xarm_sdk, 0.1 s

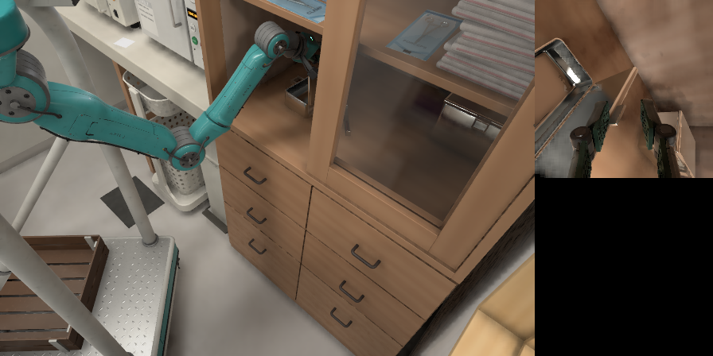R 1016 373 200, 74 48 -47, 57 -8 82, 35. Camera 807 -660 817, 2 66 -75, 100 -2 0
arm.set_servo_cartesian([1016.5, 373.2, 200.3, 119.8, -19.3, 112.0])
arm.set_gripper_position(311)

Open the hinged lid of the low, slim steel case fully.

arm.set_servo_cartesian([1031.2, 357.4, 196.6, 120.4, -20.6, 109.7])
